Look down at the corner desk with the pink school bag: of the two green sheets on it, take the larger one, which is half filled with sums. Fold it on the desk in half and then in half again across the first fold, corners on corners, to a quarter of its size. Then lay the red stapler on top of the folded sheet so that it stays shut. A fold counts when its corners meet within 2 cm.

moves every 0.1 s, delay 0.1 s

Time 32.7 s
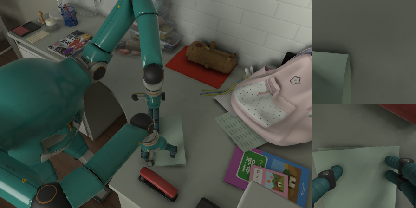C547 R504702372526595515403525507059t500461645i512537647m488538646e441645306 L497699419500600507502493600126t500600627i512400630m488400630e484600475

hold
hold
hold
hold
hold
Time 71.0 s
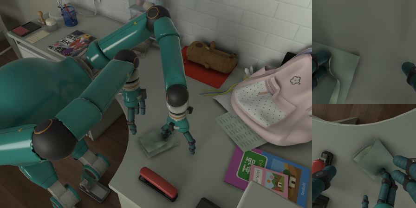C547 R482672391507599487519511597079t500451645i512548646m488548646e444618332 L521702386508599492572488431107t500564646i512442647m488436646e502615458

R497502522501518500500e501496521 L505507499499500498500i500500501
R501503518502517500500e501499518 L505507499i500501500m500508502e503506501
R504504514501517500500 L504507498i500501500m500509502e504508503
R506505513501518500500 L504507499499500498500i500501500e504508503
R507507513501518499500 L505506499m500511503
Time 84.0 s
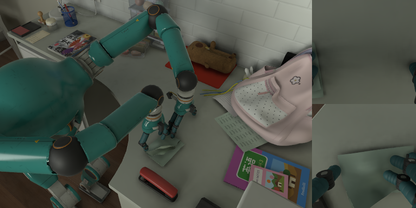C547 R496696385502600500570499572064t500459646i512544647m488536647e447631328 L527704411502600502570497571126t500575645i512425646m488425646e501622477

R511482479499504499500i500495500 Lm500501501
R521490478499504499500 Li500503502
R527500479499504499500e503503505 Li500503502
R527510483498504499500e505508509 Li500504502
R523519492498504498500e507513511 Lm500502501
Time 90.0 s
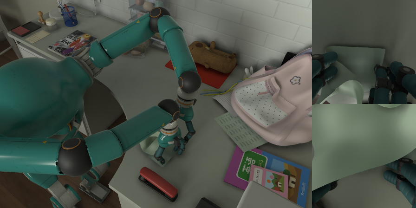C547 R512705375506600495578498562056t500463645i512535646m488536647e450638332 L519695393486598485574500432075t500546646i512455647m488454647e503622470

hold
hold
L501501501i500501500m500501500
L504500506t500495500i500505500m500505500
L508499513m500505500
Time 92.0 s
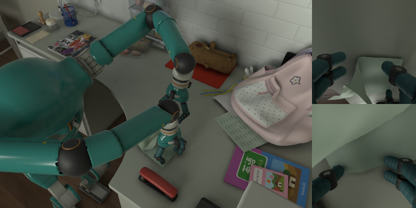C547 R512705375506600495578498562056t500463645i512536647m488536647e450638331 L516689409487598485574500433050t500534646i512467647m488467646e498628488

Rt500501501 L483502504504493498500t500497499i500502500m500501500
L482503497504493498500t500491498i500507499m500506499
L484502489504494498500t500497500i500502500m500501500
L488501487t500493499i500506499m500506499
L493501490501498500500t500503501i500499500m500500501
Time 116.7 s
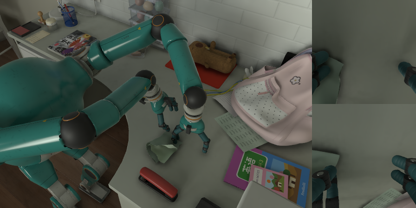C547 R513696412538592506530481594084t500449646i512550647m488550647e450630346 L532703385502600491588494452099t500559646i512442646m488443647e506621456

R489491486499510513500
R487491485499511514500 Lm500499500
R486492483499512514500
R484493482499514512500e498494495
R482494480499515509500e497490489 Li500511503
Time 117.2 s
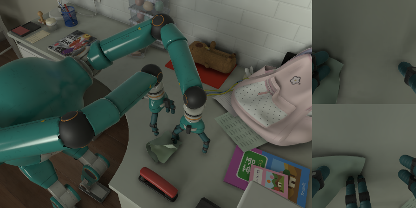C547 R506692405518598500548491587099t500442646i512558647m488558647e449629346 L532703385502600491588494452099t500559646i512442646m488443647e506621456

R481495479499516508500e496491484
R482496477500516508500e497494481
R487503471500515508500e497499476
R491511467501514506500e497502472
R494522470501511504500
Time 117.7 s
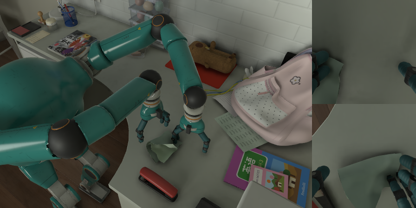C547 R495690390501600497574502567099t500441646i512558647m488558647e448625336 L532703385502600491588494452099t500559646i512442647m488443647e506621456

R496530477501506503500
R496525486500503502500 Li500510502
R493516493
R488510495500500500500
R484508494
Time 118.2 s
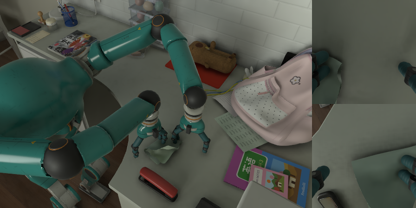C547 R492701381498600498580503560101t500441646i512562646m488558647e447630326 L532703385502600491588494452099t500559646i512442647m488442647e506621456

R482507494i500493502 Li500510501
R481505494i500493502
R480503493i500494501m500490502e494494489
R482503494m500486503 Lm500501500
R489503496i500499500m500483503 Lm500502500
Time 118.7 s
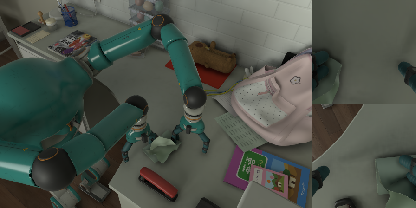C547 R483702378499600499580502560105t500441646i512557647m488569644e444628318 L532703385502600491588494453100t500559646i512443646m488441646e506621456

Ri500501500m500482503
Ri500502499m500481503 Li500510502m500503500
R498502500m500482503
Ri500502499m500483502
Ri500501500m500484502 Lm500502501
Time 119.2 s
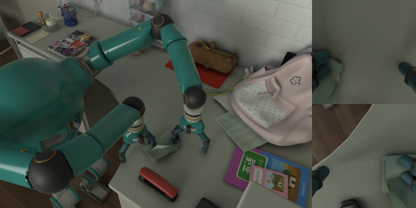C547 R481702377499600499580502560101t500441646i512557646m488561646e443627316 L532703385502600491588494453099t500559646i512443646m488442646e506621456

Rm500484502
Li500510503
R498503502
R498503505499501502500
R497503508499503502500
R496503510499504502500i500501500
R496503512499504502500
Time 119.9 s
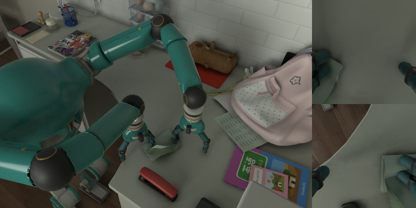C547 R480702379499600498582502557098t500441646i512558647m488556647e443627318 L532703385502600491588494453099t500559646i512442647m488443647e506621456

R497503512500504502500m500489501 Li500510502
R497503510500503502500
Rm500491501
R498503502499500501500m500492501
Rm500493501
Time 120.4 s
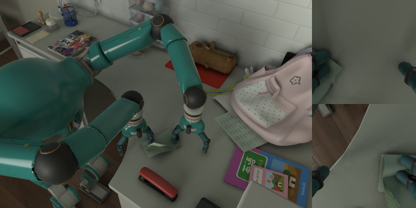C547 R479702384498600499586502551098t500441646i512558647m488555647e444627321 L532703385502600491588494453099t500559646i512442647m488443647e506621456

Lm500501500
R501500501t500505500i500495500m500498500
R505494503m500500499
R509487506497499500500t500505500i500495500m500501500
R512481509491499496500t500501500i500499500m500501500 Li500510501
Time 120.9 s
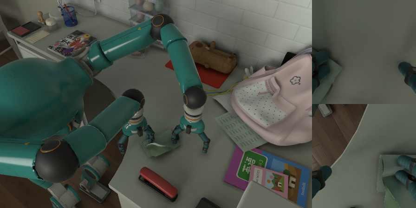C547 R481700384498600498586503552092t500445646i512554647m488554647e445627322 L532703385502600491588494453099t500559646i512442647m488443647e506621456

R513482512487499493500t500504500i500496500m500495500e501479537
R515487513486500493500t500499500i500498500m500498500
R518493513486500493500t500503500i500496500m500497500
R520496515486501493500t500512500i500490500m500492500e505504543
R521499516486501492500t500501500i500498500m500498500e505511542
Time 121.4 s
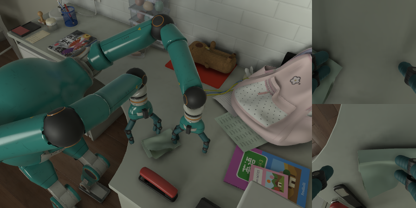C547 R488693390508597477586505551088t500447646i512551647m488552647e446620341 L532703385502600491588494453099t500559646i512443646m488443647e506622456

R523501514486500492500i500502500m500501500 Li500510502
R522504511488498493500
R517507507491498494500
R511507503495498496500
Rt500499500i500501500
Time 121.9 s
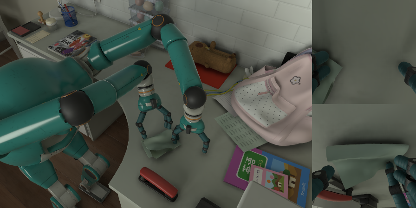C547 R499695396521586454586506551085t500448646i512551647m488551647e447626361 L532703385502600491588494453099t500559646i512443646m488443647e506621456

R502501500
Li500510503m500500499
Lm500500499
R502503498500497500500t500502500i500499500m500499500 Lm500499500
R505508493500491500500t500508500i500494500m500495500 Lm500500501
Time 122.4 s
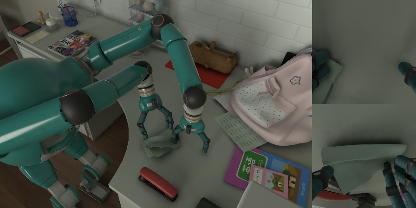C547 R500695396523586454585505552086t500448646i512551647m488551647e447626362 L532703385502600491588494453099t500559646i512442647m488443646e506621456

R506511490500489500500t500502500i500499500m500499500
R504513493500491500500t500508500i500494500m500494500 Li500510502
R502513498500494500500t500499500i500500499m500499500
R501511501500496500500t500502500i500496500m500496500
R501510501t500497500i500502500m500501500
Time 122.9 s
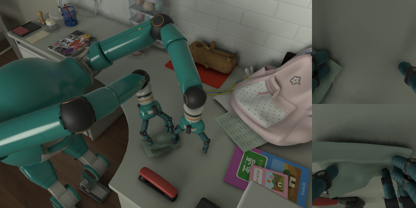C547 R502701393530586458576505564076t500454646i512546646m488547647e448627357 L532703385502600491588494453099t500559646i512442647m488442647e506621456

R500510502
R500508502e500502503
Rt500497500e499499503
Ri500504501
Rt500497499i500505501
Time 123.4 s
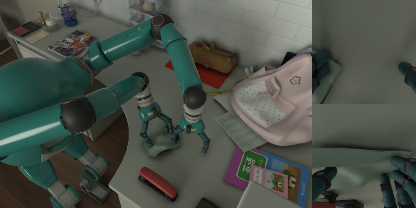C547 R502703394531586459576504565077t500452646i512545646m488547647e448628357 L532703385502600491588494453099t500559646i512443647m488442647e506621456

R500505501499499502500
Ri500506501
hold
R499505501i500507501 Li500509501
R498505502500503501500i500508500
R498506503500507501500i500508500
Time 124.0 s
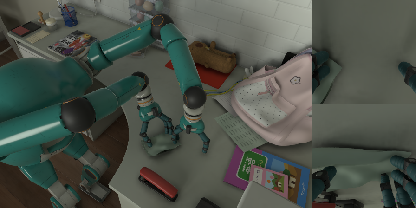C547 R502703394531586459576504565078t500451645i512545647m488547647e448628357 L532703385502600491588494453099t500559646i512443647m488443647e506621456

R497506504500509501500i500508500
R497505504500510502500t500497500i500508500
R497505504499509502500i500508500 Lm500501500
R498505503499508502500
R499505502
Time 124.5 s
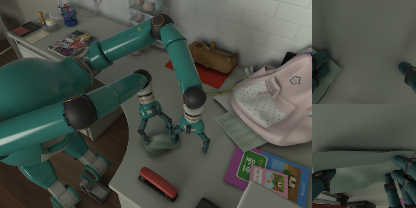C547 R500703395524586455586503551080t500451645i512549647m488547647e448630361 L532703385502600491588494453099t500559646i512443646m488441647e506621456

Ri500505500 Lm500502500
Rt500497501
Ri500504500 Lm500503500
Li500508503
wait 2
R500504499498498503500i500503501 Li500508502
R501503499497496505500
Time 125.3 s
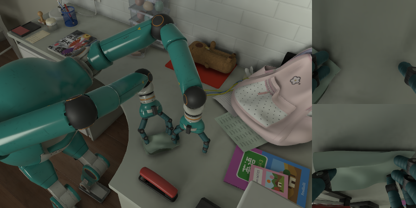C547 R500703396523586454587503549080t500451646i512550646m488547647e448631362 L532703385502600491588494453099t500559646i512443647m488443646e506621456

R502502499495497507500t500496499i500502501
R502502500494499508500
R501503501495500506500
R500504500t500499500
Rt500502500i500501500
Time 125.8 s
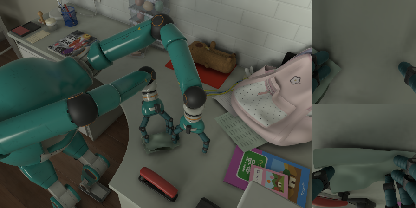C547 R501702396518585450585513552083t500448645i512549647m488547647e448633367 L532703385502600491588494453098t500559646i512443647m488443646e506621456

hold
Ri500501500 Li500508501
R499505501500504502500t500505500i500497500m500497500 Lm500500501
R498505502500508502500t500507500i500495500m500495500
R498505503499511502500t500506500
R497504503499511502500 Li500508502
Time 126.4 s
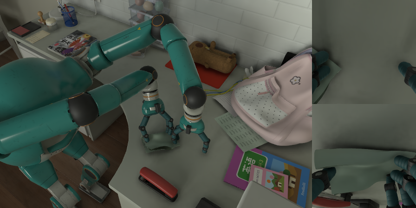C547 R501702396515585449587513547078t500452645i512550646m488546647e448635368 L532703385502600491588494453099t500559646i512443646m488443647e506621456

R497504503499512502500t500501500
R497505503500512501500i500496501
R497505503500512500500i500494501m500499500
R497505503500512500500 Lm500501500
R497505503500512500500
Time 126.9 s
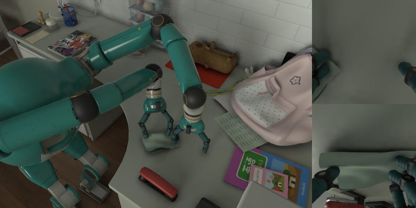C547 R500702398505585448595512528073t500456645i512550646m488543647e447640375 L532703385502600491588493453099t500559646i512443646m488442647e506621456

R497506503500510499500
R496505502500507499500t500499500m500499500
Lm500503500
Lm500504500
Ri500493501m500499500
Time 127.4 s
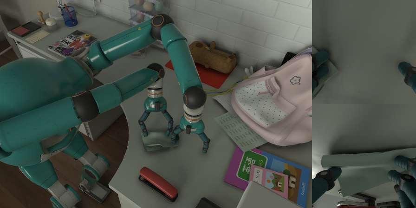C547 R499703399501586448598508516070t500459645i512550646m488542647e446642378 L532703385502600491588494453100t500559646i512443646m488440647e506621456

Lm500504500
hold
R499505500500501501500
R501506501501501499500t500496500i500494501m500502500
R501507501501502496500t500495500i500495501m500503500e501494495 Li500507502e500501503
R499507500502501494500m500504500
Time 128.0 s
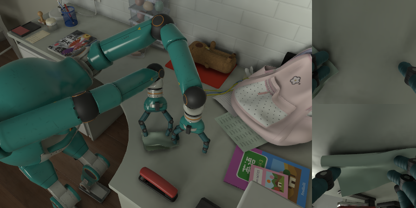C547 R499703400502586449599507515071t500457645i512549646m488541647e446642377 L532703385502600491588493453099t500559646i512443646m488443646e506621456

R498508500502501493500t500496501 Lm500503501
R498509500502501493500
R498508500502501494500t500496501i500497501
Rt500496500 Lm500502501
Rt500495500
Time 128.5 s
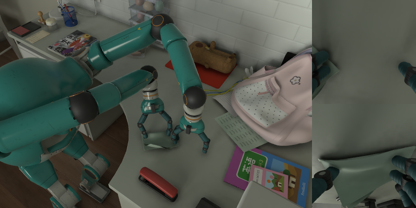C547 R499704399513586451599493514073t500456646i512547646m488545647e447635371 L532703385502600491588493453099t500559646i512443647m488443647e506621456

Ri500497500
R499506501t500494500
R499502501t500501500i500498500m500499500
R499495500t500506500i500495500m500495500 Lm500501500
R498485500t500515499i500489500m500490500
R496476500t500523496i500482498m500483498
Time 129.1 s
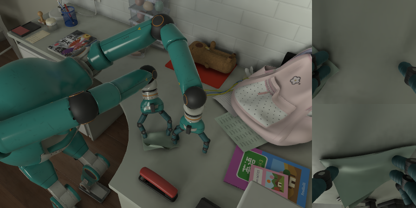C547 R499704399513586451599493514074t500455645i512547647m488545647e447634370 L532703385502600491588494453099t500559646i512442647m488443647e506621456

R496479500t500498500i500499500m500500499
Rt500490501i500504500m500505500
R500499500
hold
Li500508502
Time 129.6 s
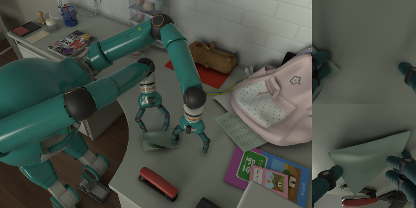C547 R497696399513587452599493514063t500460645i512540646m488540646e446630369 L532703385502600491588494453099t500559646i512442647m488443647e506621456

L501501500500500500500
hold
Lm500499500
Li500503501
Li500501500
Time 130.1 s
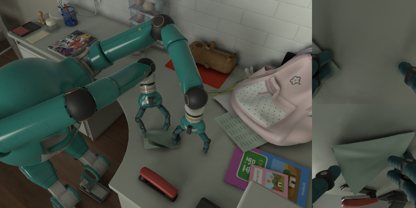C547 R497696399513587452599493514066t500458645i512541646m488541647e446630369 L532703385501600492588495453096t500559646i512447648m488444647e506621456

hold
R500499500t500503500i500497500m500497500 Li500500499
R498490499501498501500t500504500 Li500499500
R495479496501495501500t500502500
R491471487502490502500t500505500i500496500m500496500 Li500498500
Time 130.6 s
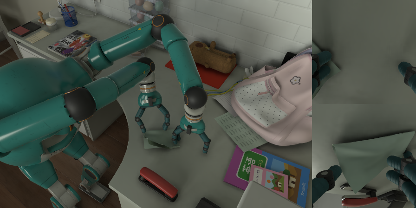C547 R497694399513587452599493515062t500460645i512539646m488539647e446628368 L532703384502600491588494453097t500559646i512446647m488443647e506621456

R488468478503485504500t500501500i500499500m500499500 Li500498500
R488473465504482505500t500499500e494471444 Li500497500
R490483455505480506500t500498500m500501500e491478435
R494492450505480506500 Li500497500
R498498449504480506500 Li500496499
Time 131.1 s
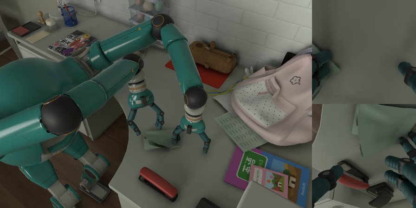C547 R492680387520590461592497539058t500462646i512537646m488537647e443614342 L532703384502600491588494453098t500558646i512445647m488443647e506621456

R504500449504479506500
R509501450505479506500
R514503451504482505500e485512454
R518506453503484504500e488513465 Li500498500
R518508464502488504500e492512477
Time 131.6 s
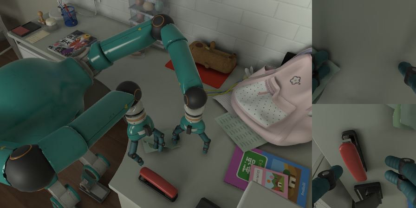C547 R493679360522595478570500571059t500461646i512537646m488538647e436618311 L532703384502600491588494453099t500558646i512442646m488443647e506621456

R514508475502492503500 Li500499500
R508504488501496501500
hold
R500500500 Li500501500m500500499
hold
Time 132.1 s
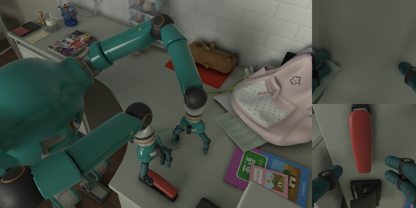C547 R500682346521597485558500582059t500461646i512537646m488538647e433622304 L532703384502600491588494453100t500559646i512441646m488443647e506621456

Rt500503500i500497500m500497500
R500505500i500498500m500498500
R499511500t500511498i500492499m500491499 Lm500500501
R499518499t500502500i500499500m500499500
R499523499t500510498i500492499m500492499 Li500501501
